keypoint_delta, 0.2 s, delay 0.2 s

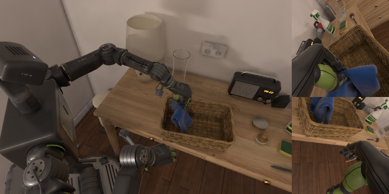R 32 684 286, 0 100 -1, 84 0 55, 89, tips 15 -5 124, 21 99 125, 4 99 125, -13 99 121, -28 98 105. L 170 664 554, 16 99 -4, -96 16 21, 0, tips 15 -34 123, 21 -48 125, 5 -47 126, -13 -47 121, -28 -49 109. Camera 863, -2 73 68, 100 3 0

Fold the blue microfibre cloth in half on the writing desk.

R500500500504500502496500497t500500500i500499500m500499500r500500500l500501500 L468500507487501502487503502t506464481i497521488m500512493r500499500l500500500
